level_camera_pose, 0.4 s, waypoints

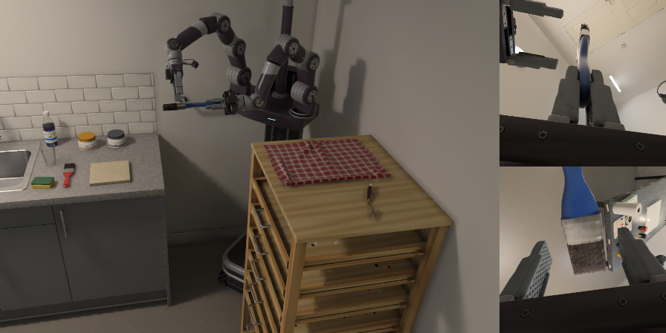R -266 783 1838, 18 72 -67, 20 -70 -69, 75. L -139 819 1833, -96 0 -27, 19 72 -67, 14. Camera 1334, 3 52 85, 100 -5 0
R433696710518572433520430431075 L465705708404500473519572433014

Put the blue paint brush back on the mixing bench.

R434699706518572433520430431071 L465705708404500473519572433001
